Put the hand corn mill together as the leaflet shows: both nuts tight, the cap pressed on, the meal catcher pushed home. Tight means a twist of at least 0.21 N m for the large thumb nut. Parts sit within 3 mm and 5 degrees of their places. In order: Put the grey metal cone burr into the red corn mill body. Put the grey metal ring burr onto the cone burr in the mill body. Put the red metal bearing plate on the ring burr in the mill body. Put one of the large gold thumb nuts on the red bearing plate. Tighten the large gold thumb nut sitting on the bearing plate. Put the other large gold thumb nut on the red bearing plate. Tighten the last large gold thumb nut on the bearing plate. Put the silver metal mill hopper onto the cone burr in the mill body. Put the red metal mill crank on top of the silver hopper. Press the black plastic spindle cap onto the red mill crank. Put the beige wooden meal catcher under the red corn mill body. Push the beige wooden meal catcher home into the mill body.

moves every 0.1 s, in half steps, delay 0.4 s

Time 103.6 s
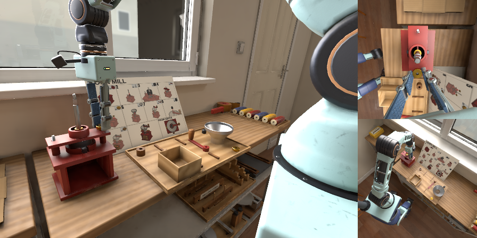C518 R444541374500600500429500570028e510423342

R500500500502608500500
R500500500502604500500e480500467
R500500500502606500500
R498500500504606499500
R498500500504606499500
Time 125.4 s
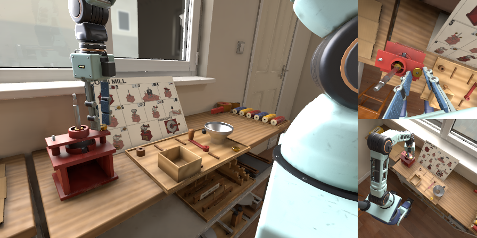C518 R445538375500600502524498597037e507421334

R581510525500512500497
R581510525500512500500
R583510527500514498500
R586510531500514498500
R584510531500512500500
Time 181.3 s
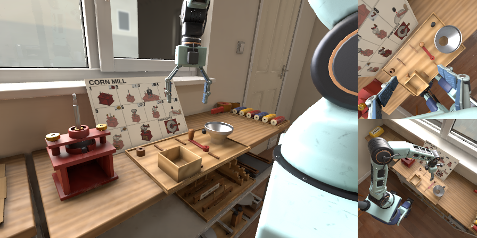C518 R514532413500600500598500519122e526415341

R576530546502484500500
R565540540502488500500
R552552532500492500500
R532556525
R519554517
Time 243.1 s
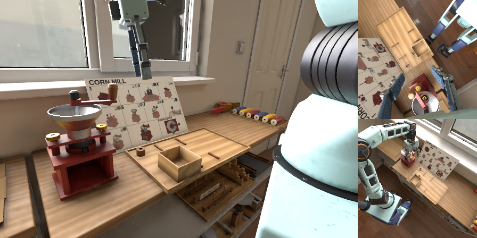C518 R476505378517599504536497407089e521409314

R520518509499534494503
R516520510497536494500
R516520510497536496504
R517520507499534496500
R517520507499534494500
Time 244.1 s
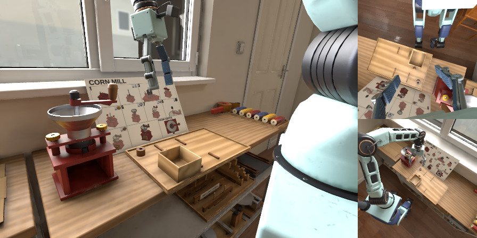C518 R489514384525596488465498406109e509416320

R515520508499532494506
R511516506497526496500
R509512507498522498500
R509508505500518498500
R504506501500512498500
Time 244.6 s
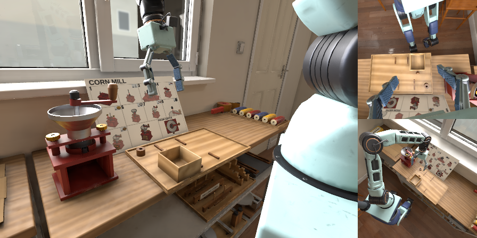C518 R492519386524595479438498421119e505420324

R502504500
R502502502500500500504
hold
R500500500
R498500500500500500497
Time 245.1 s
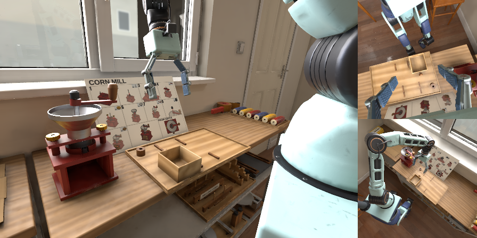C518 R495522387522594473424499435121e502423328

hold
R500500500
hold
hold
hold
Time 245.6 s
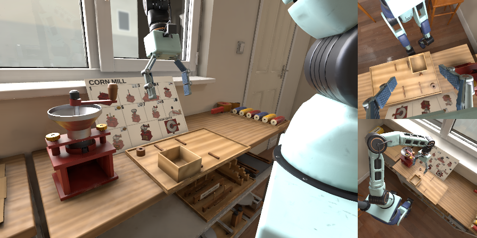C518 R495522387522594473424499435122e502423328

R500508500e495510497
R500524500e495526497
R500540500e498538498
R500548500e498542500
R500548500e498542500
R500544500e500540500
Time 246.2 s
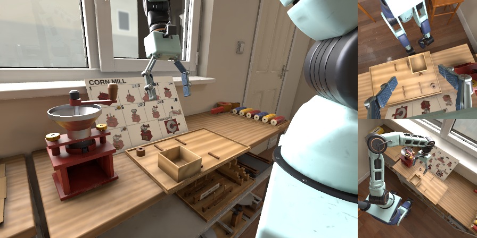C518 R495525387522594473424499435122e501426328

R500540500e500540500
R500538500e502540498
R500538500e502540498
R500534500e504538497
R500524500e504532497
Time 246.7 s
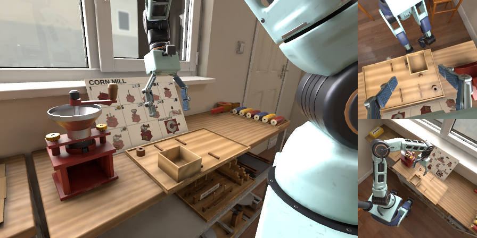C518 R495536387522594473424499435122e501435328

hold
hold
hold
hold
hold
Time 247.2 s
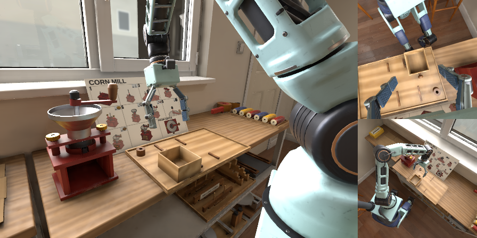C518 R495544387522594473424499435122e502446328

R500514500
R502528500500500500503
R504542499500500500503
R504552499502500500503
R503560495500500500495
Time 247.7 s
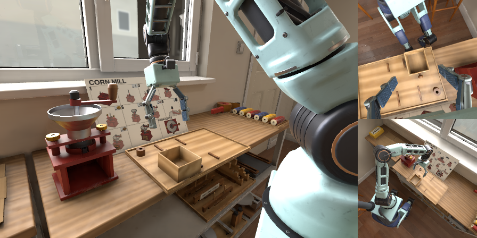C518 R495545387521594473424499435122e501446328

R501564494500500500492
R505562493
R507556491
R508548489
R506536489502500500497
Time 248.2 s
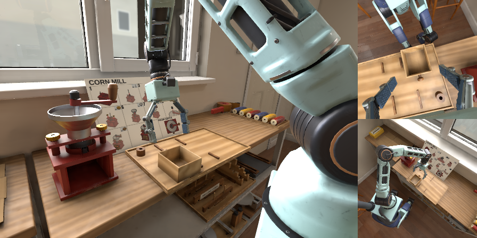C518 R496560386522594472424499435116e496451331

R506528489
R505520493
R502510498
hold
R500500500
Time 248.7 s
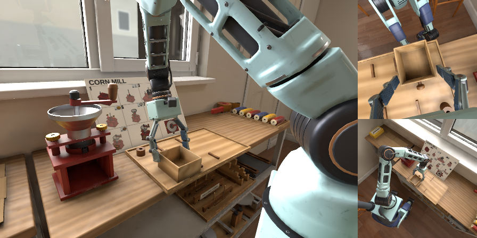C518 R498572383522594473424499435114e493455332

R500500500500500502472
hold
hold
R500500500
hold
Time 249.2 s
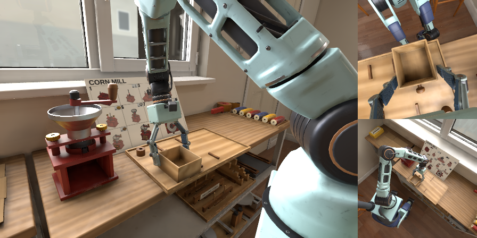C518 R498574383522594473424499435109e493455332

hold
hold
hold
R500492500
R500482500
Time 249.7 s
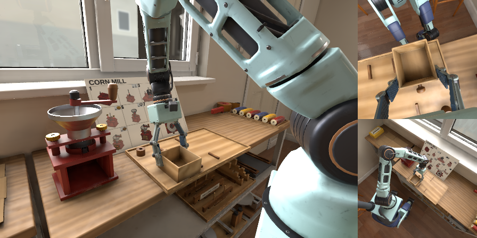C518 R498574383521594473424499435096e493455332

R500472502
R502468500
R502466498498498498500
R503468495498494498500
R505476493500484500500
R506484489500476500500
R508490487500474498500
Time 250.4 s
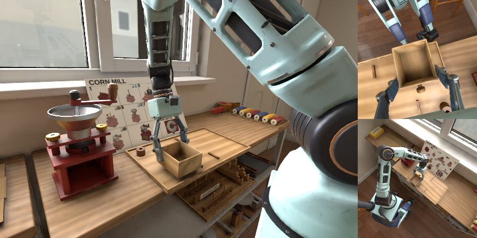C518 R498567383521594473424499435096e496451330

R508494485500474498500
R508494487500474500500
R506492489500474500500
R506492489498474500500
R506494487498476500500
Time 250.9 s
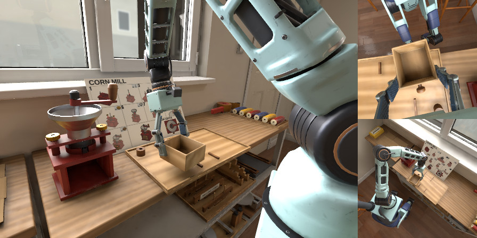C518 R500562380527594477437499422096e499447325

R506496489500480498500
R505496491500484498500
R505498493500488500500
R503498495500492500500
R501498496500496500500
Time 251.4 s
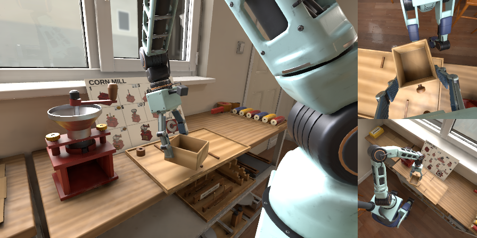C518 R502561377531594484457498410096e502443320

hold
hold
hold
R499500496500492500500
R499500492500486500500
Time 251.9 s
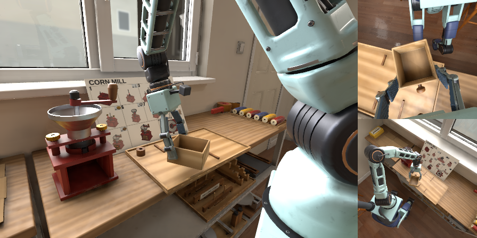C518 R503560375532594487466499406096e504442318

R500500488500480500500
R500500486500476500500
R499498482500472500500
R498496478500470498500
R498498478500468498500
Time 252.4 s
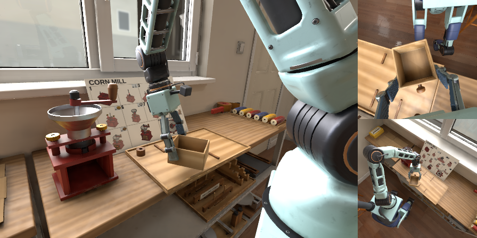C518 R503560374533594489472499404096e505441317

R499500480500468500500
R497500480500468500500
R496500476500468500500
R494502477500468500500
R492502477500468500500
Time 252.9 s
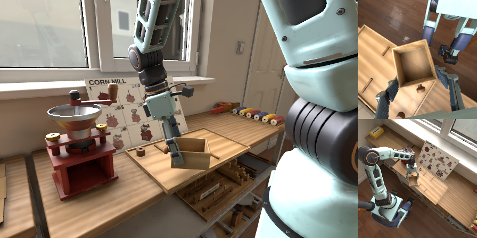C518 R503560369535594500504499400096e511436311

R488500476498468500500
R488500474498468498500
R488502476500468500500
R488502476500468500500
R488502476500468500500
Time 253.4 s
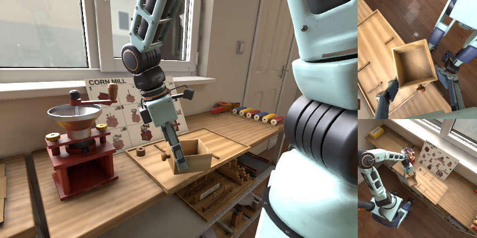C518 R501561363533594510531499405096e516433307

R486502476500466500500
R484502478500468500500
R485502480500468500500
R481504481500468500500
R480504479500468500500
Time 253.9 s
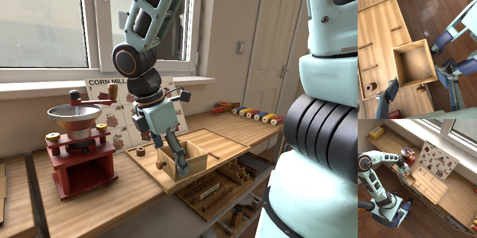C518 R498561357528594520560499420096e522431304

R479504481500468500500
R479504481500468500500
R478504479498468500500
R476504480498468500500
R476504480500468500500
